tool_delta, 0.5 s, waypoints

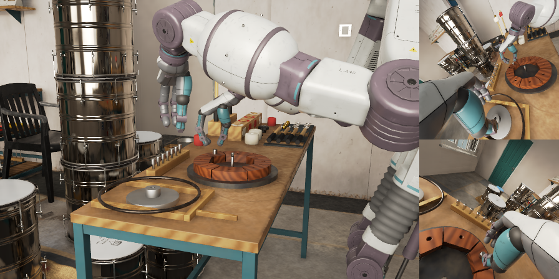R 14 300 1323, 0 100 0, -94 0 33, 25, tips 21 35 153, 34 80 154, 9 81 154. L -80 175 972, 0 100 0, 33 0 -94, 50, tips 21 -23 153, 29 -93 154, 6 -93 154. Camera 390, 0 22 98, 100 -1 0

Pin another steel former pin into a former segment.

R479621498500500500501t500499500i500501500m500500500 L500500500500500500501t500500500i500501500m500500500
